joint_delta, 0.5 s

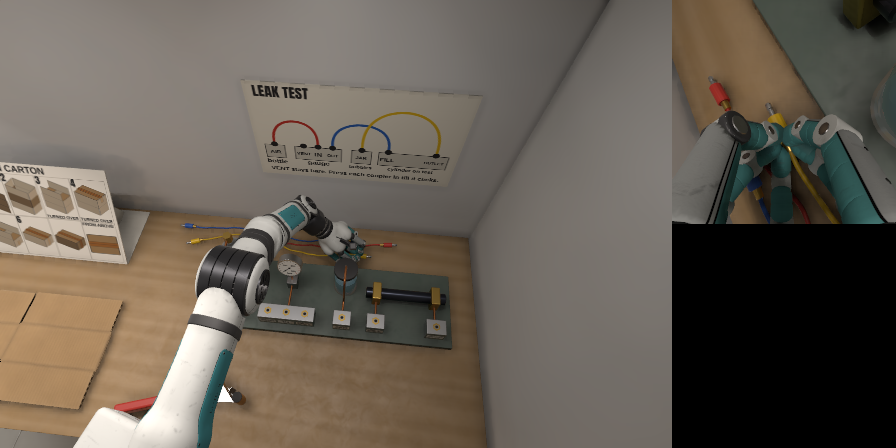R joints -8 77 58 -50 53 -64, 761 -57 30, 15 -60 -79, -22 75 -62, 10, tips 0 -12 144, 9 -4 143, 10 9 144, -10 9 145, -9 -4 143. Torso joints 755. Base. Camera 235 -199 1069, 49 19 -85, 37 -93 0

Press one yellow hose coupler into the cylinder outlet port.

R500490505503503495490t500503499i496502498m493495495r507494496l504502497 B500500500
